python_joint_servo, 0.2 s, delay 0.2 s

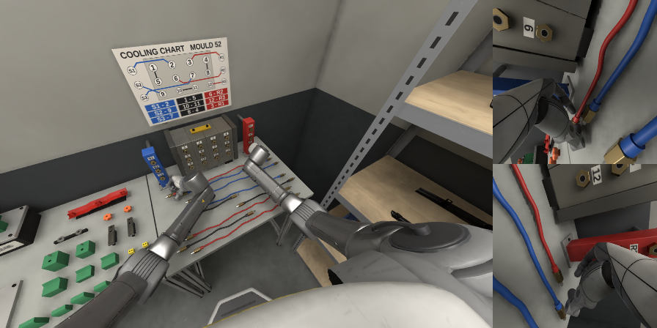R joints 29 14 -18 67 -20 -50 3, 778 -330 36, 25 -59 -76, 94 33 6, 14, tips 16 29 122, 18 73 123, 7 47 80, -11 44 71. L joints 32 2 -37 59 -33 -86 43, 680 177 6, -9 64 -76, -98 -20 -5, 11, tips 17 -31 122, 18 -70 124, 7 -47 78, -11 -44 69. Torso joints 871. Base. Camera 133 -27 710, 65 -22 -73, -32 -95 0
right.servo_j([0.504, 0.244, -0.313, 1.164, -0.342, -0.869, 0.048])
right.gripper.move(0.014)
right.move_thumb(0.016, 0.029, 0.122)
right.move_index(0.018, 0.073, 0.123)
right.move_middle(0.007, 0.047, 0.080)
right.move_ring(-0.011, 0.044, 0.071)
left.servo_j([0.566, 0.028, -0.643, 1.036, -0.580, -1.496, 0.755])
left.gripper.move(0.011)
left.move_thumb(0.017, -0.031, 0.122)
left.move_index(0.018, -0.070, 0.124)
left.move_middle(0.007, -0.047, 0.078)
left.move_ring(-0.011, -0.044, 0.069)
torso.move(0.871)
base.move(0.000, 0.000, 0.000)

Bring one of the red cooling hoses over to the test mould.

right.servo_j([0.504, 0.244, -0.313, 1.162, -0.342, -0.868, 0.048])
right.move_index(0.017, 0.072, 0.123)
right.move_ring(-0.011, 0.043, 0.071)
left.servo_j([0.565, 0.023, -0.646, 1.033, -0.583, -1.497, 0.759])
left.move_middle(0.007, -0.047, 0.079)
left.move_ring(-0.011, -0.044, 0.070)
